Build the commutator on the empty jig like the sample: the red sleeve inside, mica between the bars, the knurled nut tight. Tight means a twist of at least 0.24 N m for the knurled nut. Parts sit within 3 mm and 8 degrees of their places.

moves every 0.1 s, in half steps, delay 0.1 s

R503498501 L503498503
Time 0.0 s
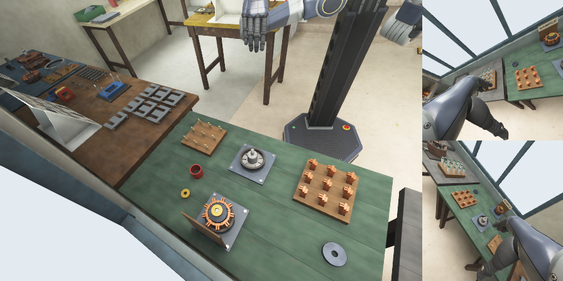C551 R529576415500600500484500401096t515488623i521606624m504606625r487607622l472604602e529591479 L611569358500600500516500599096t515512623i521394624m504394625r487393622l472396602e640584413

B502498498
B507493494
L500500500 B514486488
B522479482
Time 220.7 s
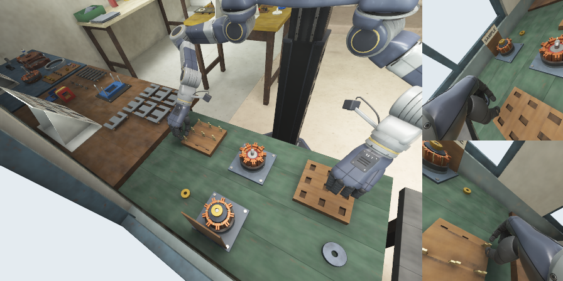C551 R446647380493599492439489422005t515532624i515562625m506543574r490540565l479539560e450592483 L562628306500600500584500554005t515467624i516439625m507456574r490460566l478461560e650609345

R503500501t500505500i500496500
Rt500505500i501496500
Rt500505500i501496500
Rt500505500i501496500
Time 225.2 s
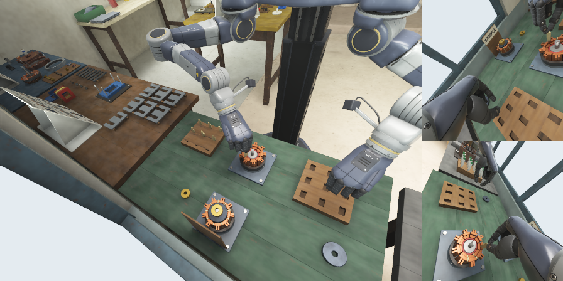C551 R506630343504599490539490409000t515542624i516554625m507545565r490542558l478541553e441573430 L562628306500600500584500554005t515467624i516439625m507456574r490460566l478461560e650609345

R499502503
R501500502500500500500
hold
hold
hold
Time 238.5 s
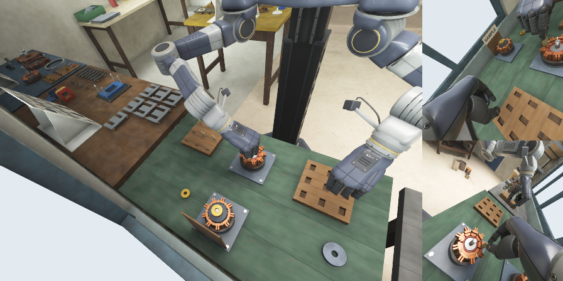C551 R510631340507600495591492459000t515541624i516554626m506545564r490541557l479541552e446581418 L562628306500600500584500554005t515467624i516439625m507456574r490460566l478461560e650609345

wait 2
R500500500500502500500
R500502500500504500500
R500506500e501496497
R499508503
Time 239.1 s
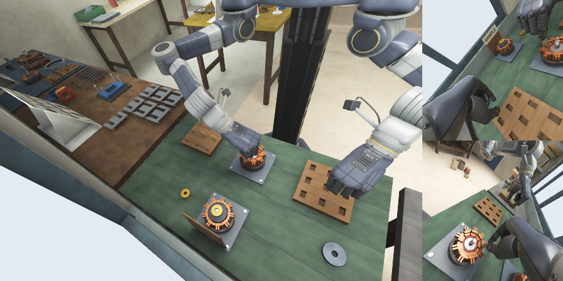C551 R510632339507600495590492458000t515541624i516554626m506545564r490541557l479541552e446581418 L562628306500600500584500554005t515467624i516439625m507456574r490460566l478461560e650609345

R499508503
R499510503
hold
hold
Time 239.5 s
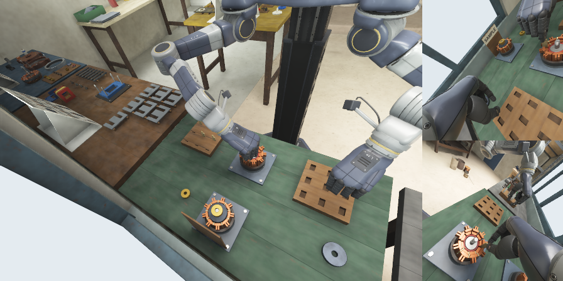C551 R510634339507600495590492457000t515541624i516554626m506545564r490541557l479541552e446581418 L562628306500600500584500554005t515467624i516439625m507456574r490460566l478461560e650609345

hold
R502502504
R502506504
R501508502
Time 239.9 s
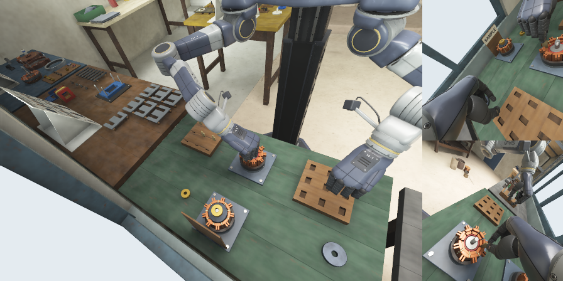C551 R510635339507600495590492457000t515541624i516554626m506545564r490541557l479541552e446581418 L562628306500600500584500554005t515467624i516439625m507456574r490460566l478461560e650609345

R501508502500502500500
R501510502
R501510502
R501510502
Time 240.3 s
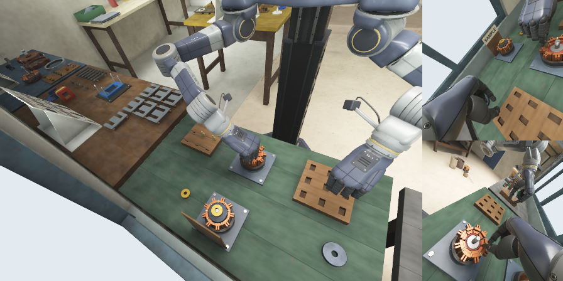C551 R510637339507600495590492457000t515541624i516554626m506545564r490541557l479541552e446582418 L562628306500600500584500554005t515467624i516439625m507456574r490460566l478461560e650609345

R502510504
R502508504
hold
hold
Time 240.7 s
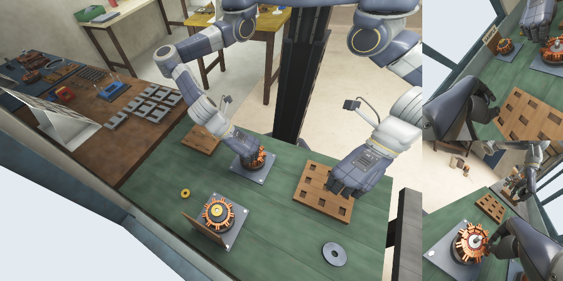C551 R510639339507600495590492457000t515541624i516554626m506545564r490541557l479541552e446584418 L562628306500600500584500554005t515467624i516439625m507456574r490460566l478461560e650609345

hold
Rt501503499i501497499
Rt501500500i500499500
Rt500499500i500502500
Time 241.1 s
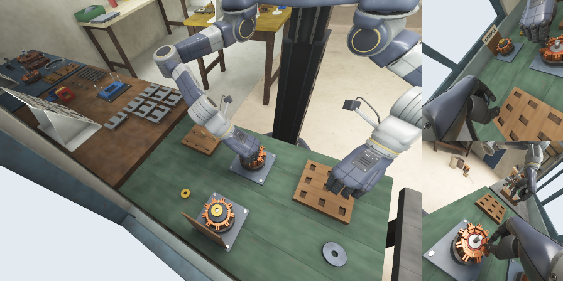C551 R510639339507600495590492457000t515541624i517554626m506545564r490541557l479541552e446584418 L562628306500600500584500554005t515467624i516439625m507456574r490460566l478461560e650609345

Rt500497500i500503500
Rt500496500i500504500
Rt500493500i499506500m500500502r500500502l500499502
Ri499504500m500498504r500498503
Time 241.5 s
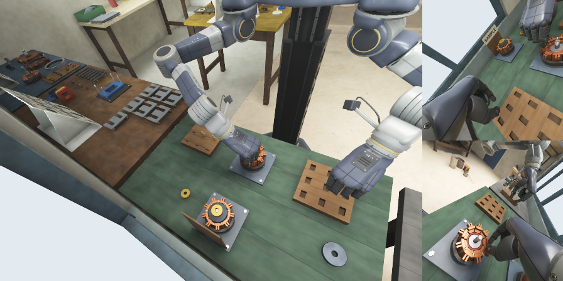C551 R510639339507600495590492457000t515537625i516558626m506545564r490541558l479541552e446584418 L562628306500600500584500554005t515467624i516439625m507456574r490460566l478461560e650609345

Rm500499503r500499506l500499505
Rm500498505
hold
R499498503m500499504r500500502l500500502
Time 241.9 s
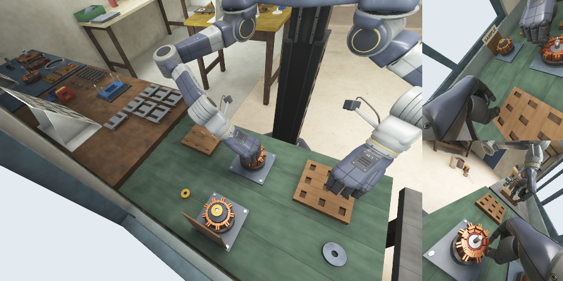C551 R510639339507600495590492457004t515533625i516561626m506543570r490540563l478540557e446584418 L562628306500600500584500554005t515467624i516439625m507456574r490460566l478461560e650609345

R499496503r500500502
R501494502m500501502
R501496502l501500501
Rm500501501
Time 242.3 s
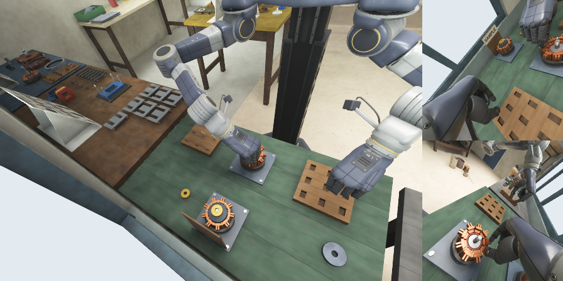C551 R510638339507600495590492457004t515533625i516561626m506542573r490540565l478540558e446584418 L562628306500600500584500554005t515467624i516439625m507456574r490460566l478461560e650609345

Rm500501501
Rl500499501
R501496502t500492500i500508500
R499492503t500484500i500516500
R494490501
R486490497
